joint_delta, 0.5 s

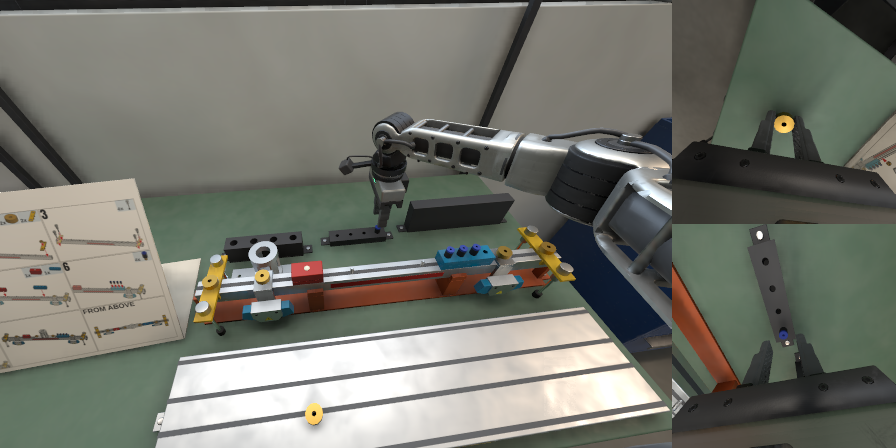R joints 78 27 -89 67 -98 82 -49, 548 -168 75, 0 0 -100, 100 0 0, 34. L joints 98 115 -126 101 -100 63 -86, 188 564 13, 0 0 -100, 97 25 0, 25. Torso joints 451. Base. Head -7 46. Camera 120 -10 505, 69 -8 -72, -12 -99 0

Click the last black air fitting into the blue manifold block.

R477491493482489474494500 L500500500500500500500476 B500500500
